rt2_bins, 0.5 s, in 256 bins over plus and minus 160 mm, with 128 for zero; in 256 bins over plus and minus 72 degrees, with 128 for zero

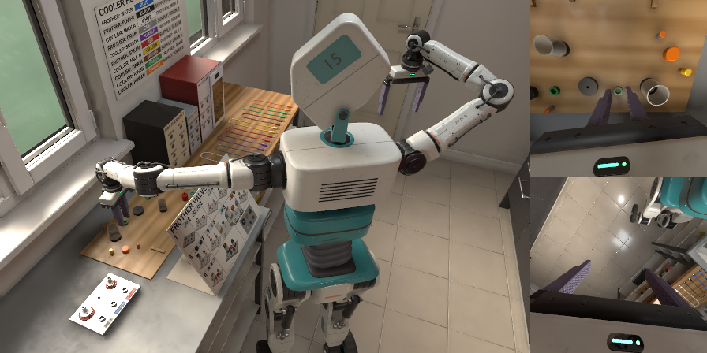R 330 -344 417, 0 0 -100, 0 100 0, 128. L 304 714 36, 0 0 -100, -92 40 0, 34. Base. Camera -815 407 1156, 74 -16 -65, -19 -98 3

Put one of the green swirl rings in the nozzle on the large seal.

0 128 128 128 128 128 128 0 130 128 117 128 128 128 188 128 128 128
